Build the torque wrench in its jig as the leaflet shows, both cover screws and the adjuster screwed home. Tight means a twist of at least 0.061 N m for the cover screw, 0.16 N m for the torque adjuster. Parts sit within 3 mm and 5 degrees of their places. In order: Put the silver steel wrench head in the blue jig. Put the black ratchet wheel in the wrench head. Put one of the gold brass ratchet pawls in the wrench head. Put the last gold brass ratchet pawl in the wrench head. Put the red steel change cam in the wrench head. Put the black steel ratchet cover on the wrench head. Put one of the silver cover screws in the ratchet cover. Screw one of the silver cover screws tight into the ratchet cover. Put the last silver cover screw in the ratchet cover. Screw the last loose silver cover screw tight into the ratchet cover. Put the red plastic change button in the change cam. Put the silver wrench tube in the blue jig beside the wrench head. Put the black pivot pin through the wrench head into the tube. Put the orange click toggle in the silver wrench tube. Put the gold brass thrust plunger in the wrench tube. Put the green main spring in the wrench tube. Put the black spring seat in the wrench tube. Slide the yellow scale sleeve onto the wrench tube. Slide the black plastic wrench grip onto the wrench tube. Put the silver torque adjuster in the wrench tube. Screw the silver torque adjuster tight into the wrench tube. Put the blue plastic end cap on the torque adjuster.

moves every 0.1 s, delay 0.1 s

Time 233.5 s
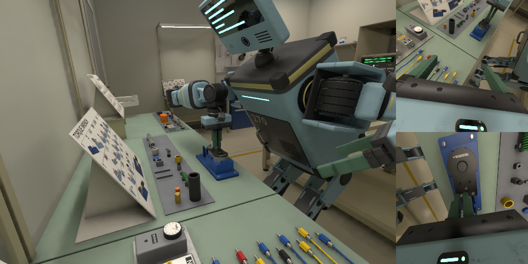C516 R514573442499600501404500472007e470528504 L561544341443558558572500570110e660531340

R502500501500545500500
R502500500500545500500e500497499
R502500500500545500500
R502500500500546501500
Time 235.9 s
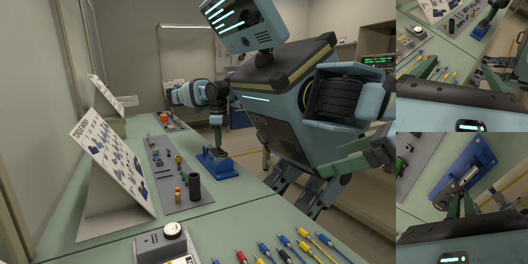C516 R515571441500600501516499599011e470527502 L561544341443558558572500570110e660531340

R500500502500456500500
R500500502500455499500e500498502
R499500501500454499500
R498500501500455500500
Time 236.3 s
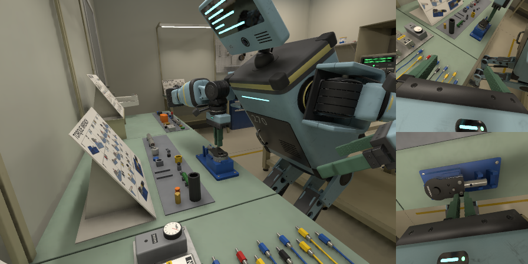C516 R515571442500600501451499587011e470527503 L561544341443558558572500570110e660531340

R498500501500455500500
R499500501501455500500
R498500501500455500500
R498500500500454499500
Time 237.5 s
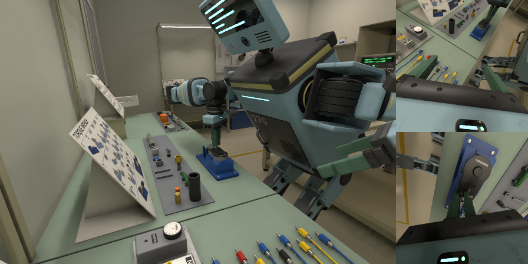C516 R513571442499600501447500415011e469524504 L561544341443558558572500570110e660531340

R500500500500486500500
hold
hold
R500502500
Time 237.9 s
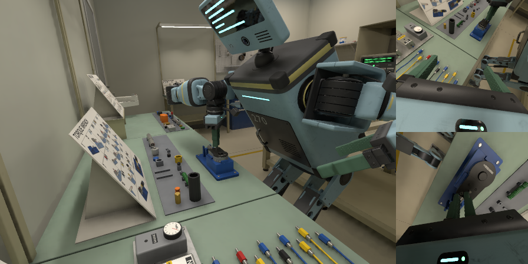C516 R513571442499600501463500407011e469525504 L561544341443558558572500570110e660531340

R500504500
R500504500
R500504500
R500503500
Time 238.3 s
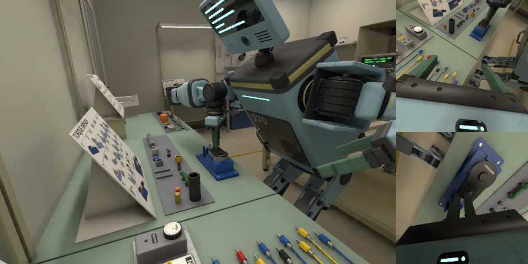C516 R513572442499600501463501407011e469525504 L561544341443558558572500570110e660531340

R500502500
hold
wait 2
R500500500500500500489
hold
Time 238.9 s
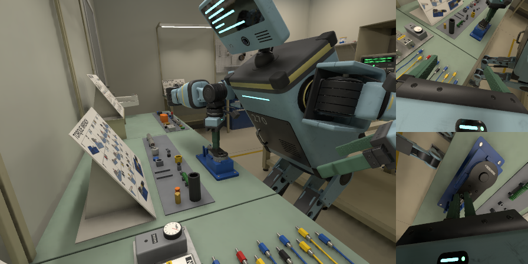C516 R513573442499600501463500407011e470526504 L561544341443558558572500570110e660531340

hold
hold
R500500500500502500500
R500499500500510500500
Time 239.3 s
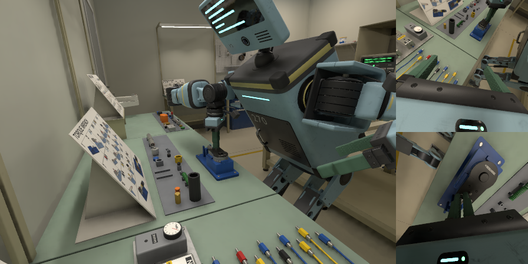C516 R513573442499600501463500407007e470526504 L561544341443558558572500570110e660531340

R501499500500520500500
R501499501500531500500
R501500501500540500500
R501499501500545500500
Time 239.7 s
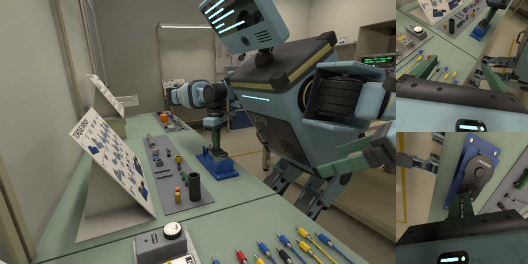C516 R513573442500600501437501422007e470526504 L561544341443558558572500570110e660531340

R502499501500546501500e500496500
R502500501500545501500e500495499
R502500500500545501500
R502500500500546500500
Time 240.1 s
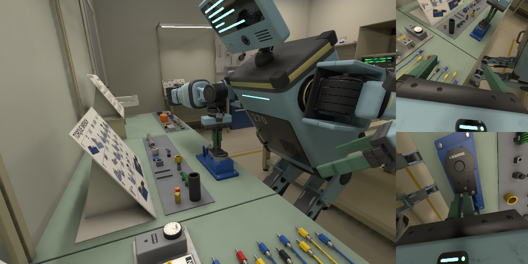C516 R514573443500600501402500480007e470526504 L561544341443558559572500570110e660530340

R502500500499546500500
R502500500499545501500
R502500499500545501500
R501500499500545500500e500497497
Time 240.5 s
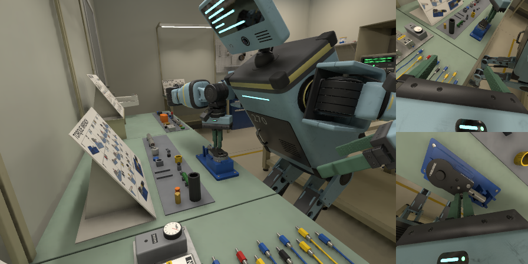C516 R515573442499600500412499548007e470526504 L561544341443558558572500570110e660531340

R501500499500545500500e500496498
R501500499500546500500e500498498
R500499498500546500500
R500500498500545500500
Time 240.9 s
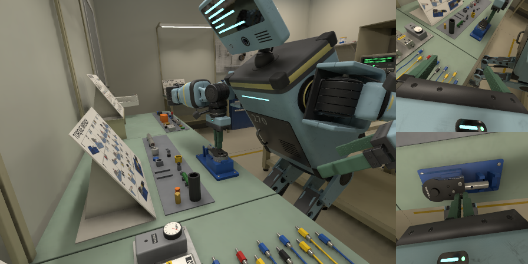C516 R515573442500600501464499593007e470525503 L561544341443558558572500570110e660531340

R500500498500544501500
R500500498500536501500
R500500499500525500500
R500500500500513500500
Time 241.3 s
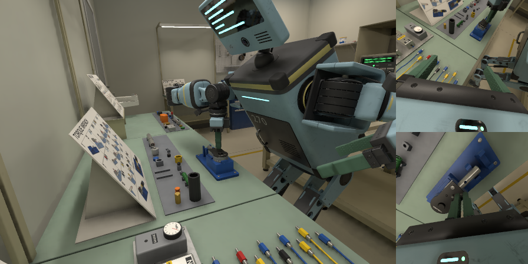C516 R515573441499600501526499597007e470525502 L561544341443558558572500570110e660531340

R500500500500504500500
hold
hold
R500500500500500500514
R500500500500500500504
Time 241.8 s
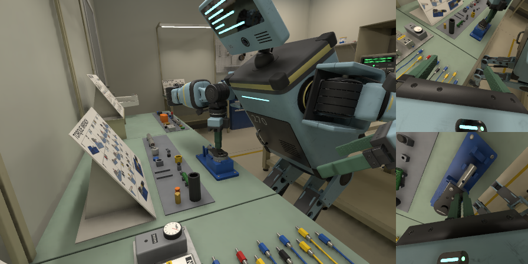C516 R515573441499600501537499593007e470526502 L561544341443558558572500570110e660531340

R500498500
R500495499
R500494500500495500500
R500496501500486500500
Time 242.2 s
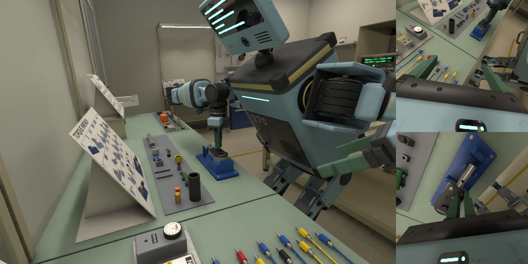C516 R515572441499600501537499593011e470525502 L561544341443558558572500570110e660531340

R500498501500474500500
R500499502500463499500e501498502
R500500502500457499500
R500501502500455500500
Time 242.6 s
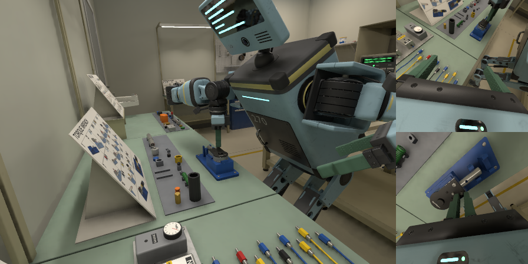C516 R515571441500600501500499600011e470524503 L561544341443558558572500570110e660531340

R500500502500454500500
R499499501500455500500
R498500501501455500500
R498501501501454500500
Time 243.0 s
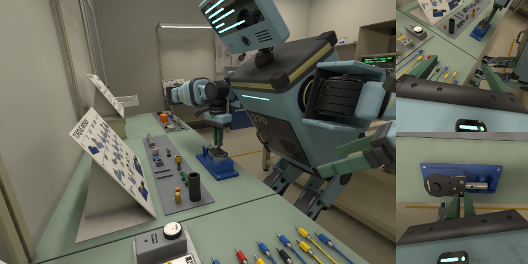C516 R515571442499600500436499577011e470525503 L561544341443558559572500570110e660530340

R499501500500454499500e500499502
R498500500500455499500
R498499501500455500500
R499500501500455500500
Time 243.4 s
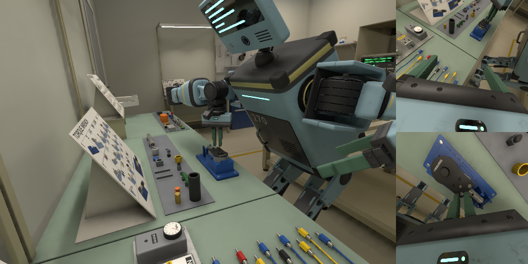C516 R514571442500600501402499518011e470525504 L561544341443558558572500570110e660530340

R499500500500455499500
R498500499500455499500
R498500499500455500500
R499499499500454500500
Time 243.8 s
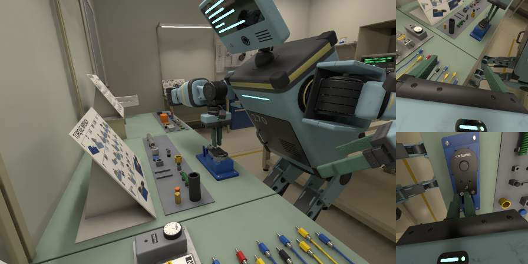C516 R514571442500600501413500451011e470526504 L561544341443558558572500570110e660530340

R499499499500460500500
R499500499501469500500e499498499
R500501499501480500500e499497499
R500500499500492500500
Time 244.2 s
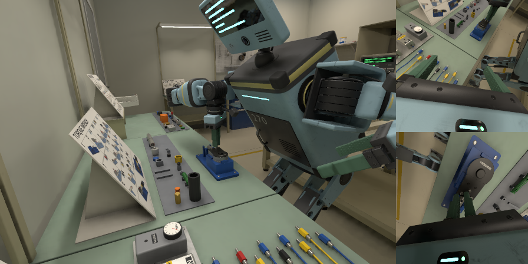C516 R513571442499600501456501410011e470527504 L561544341443558558572500570110e660531340

R500500500
hold
R500500500
R500501500
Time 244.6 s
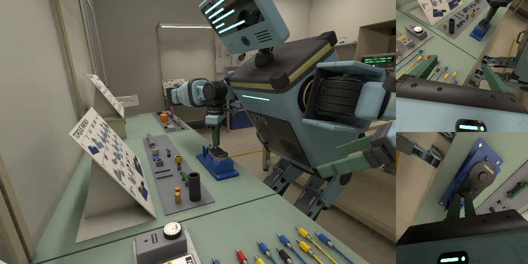C516 R513571442499600501463501407011e470526504 L561544341443558558572500570110e660531340

R500502500
R500504500
R500504500
R500503500
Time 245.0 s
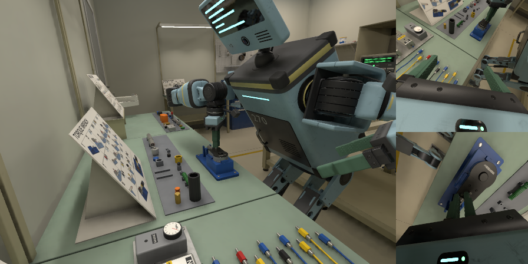C516 R513572442499600501462501407011e470527504 L561544341443558558572500570110e660531340

R500502500
hold
R500501500
hold
hold
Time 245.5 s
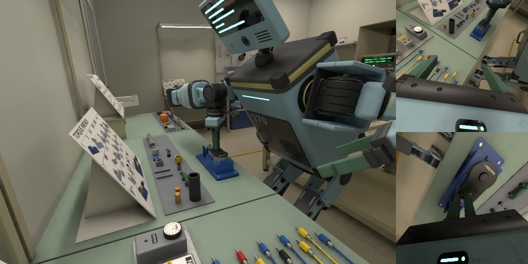C516 R513573442499600501462501407011e470527504 L561544341443558558572500570110e660531340

R500500500500500500489
hold
hold
hold
R500500500500501500500
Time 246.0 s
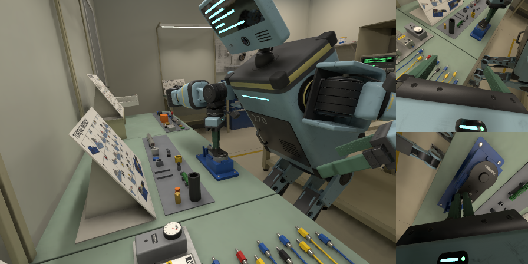C516 R513573442499600501462501407007e470528504 L561544341443558558572500570110e660531340

R500500500500509500500
R500500501500518500500
R500500501500529500500
R501500501500538500500
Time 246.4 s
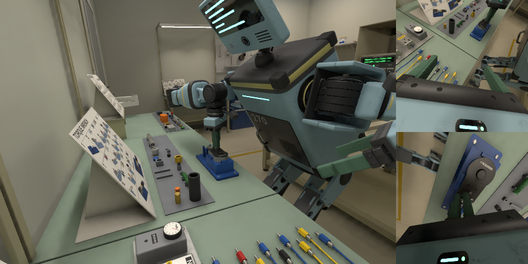C516 R513573442499600501445501417007e470528504 L561544341443558558572500570110e660531340

R501500501500541500500
R501500501500541501500
R501499501500541501500e500497500
R502499501500542501500e499496500
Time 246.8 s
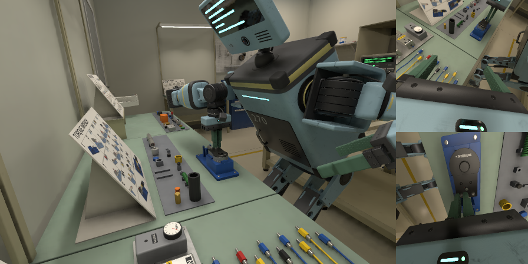C516 R514573442500600501406500465007e470528504 L561544341443558558572500570110e660531340

R502500501500542500500e500498499
R502500500500541500500
R502500500500541500500
R501500500500541501500
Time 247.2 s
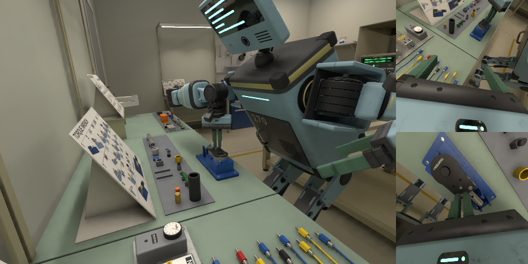C516 R514573442500600501404499528007e470528504 L561544341443558558572500570110e660531340

R501500499500542501500
R501500499500542500500
R501500498500542500500
R501500498500541501500e500497498
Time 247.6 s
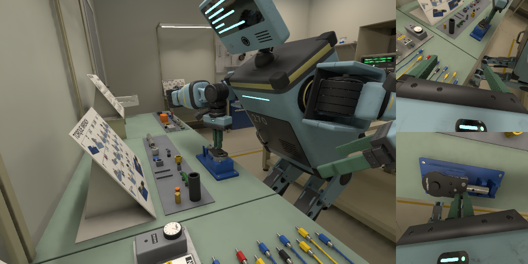C516 R515573442500600501439499580007e470528503 L561544341443558558572500570110e660531340

R501500498500541501500e500496498
R501500498499540501500e500498499
R501500498499533500500e500500499
R500500499500523500500
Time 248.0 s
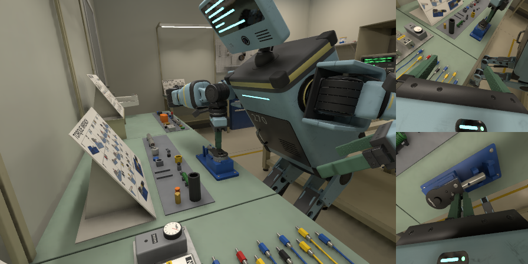C516 R515573442499600501496499600007e470527503 L561544341443558559572500570110e661530340

R500500499500512500500
R500500499500504500500
hold
hold
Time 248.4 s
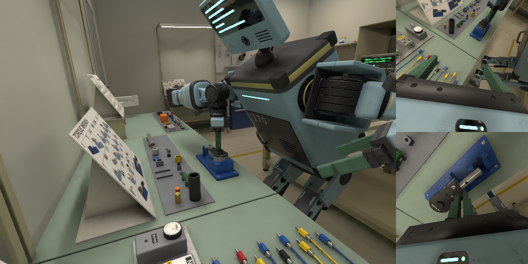C516 R515573441499600501512499599007e470527502 L561544341443558558572500570110e660530340

R500500500500500500514
R500500500500500500504
R500498500
R500494500
R500493500500495500500
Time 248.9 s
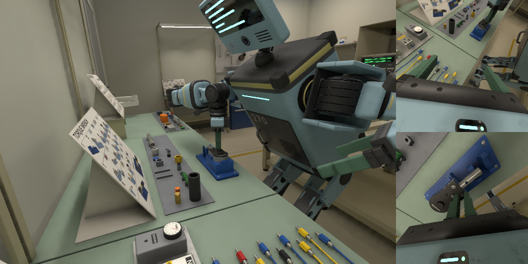C516 R515573441499600501513499599011e470527502 L561544341443558558572500570110e660530340

R500496500500486500500
R500498501500476500500
R500500502500466499500
R500500502500460499500
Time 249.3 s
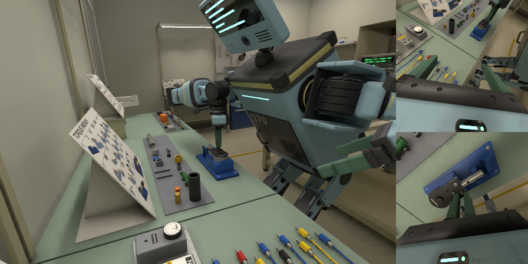C516 R515571441499600501492499600011e470526502 L561544341443558558572500570110e660530340

R499500502500459500500
R499500501500459500500
R499500501500459499500
R499500501500458499500
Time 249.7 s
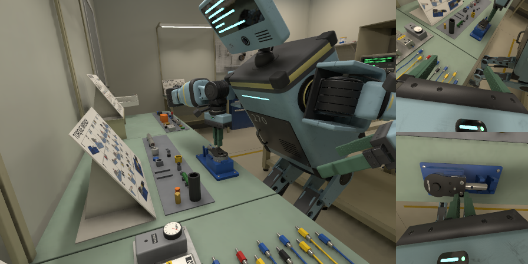C516 R515571442499600501435499576011e470527503 L561544341443558558572500570110e660530340

R498500501500458500500e499498502
R498500501500459500500e500497501
R499500501500459500500e500499501
R498500500500458500500
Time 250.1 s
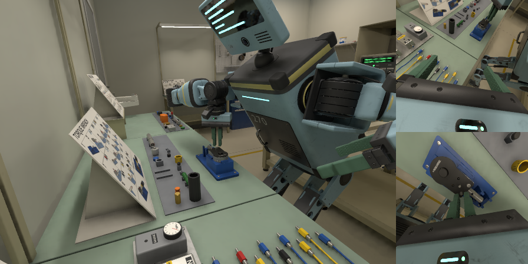C516 R514571443500600501403499523011e470527504 L561544341443558558572500570110e660531340

R498501500501458500500
R499500499501459499500
R499501499500459499500
R499501499500458499500
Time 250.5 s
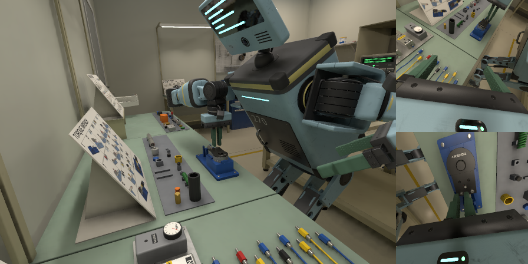C516 R514571442499600501408500460011e470528504 L561544341443558558572500570110e660531340

R499500499500458500500
R499499498500463500500e500497500
R499499499500472500500
R499500499500483500500
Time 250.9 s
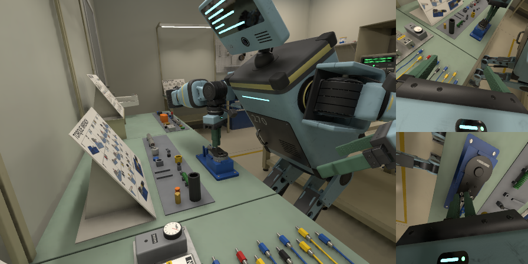C516 R513571442499600501448501414011e470528504 L561544341443558558572500570110e660531340

R500501500500493500500
hold
hold
R500502500
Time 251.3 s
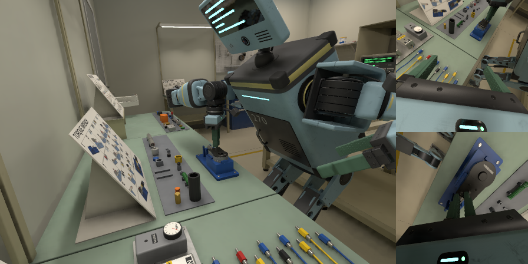C516 R513571442499600501463501407011e470528504 L561544341443558559572500570110e660530340

R500503500
R500504501
R500504501
R501503500
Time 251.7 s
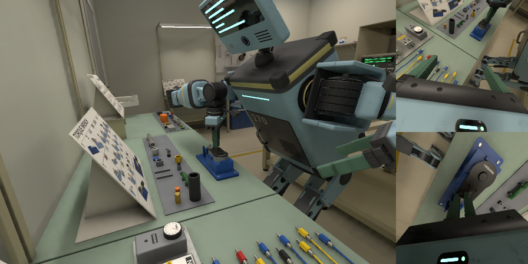C516 R513572442499600501462501407011e470529504 L561544341443558558572500570110e660530340

R501502500
R500501500
hold
hold
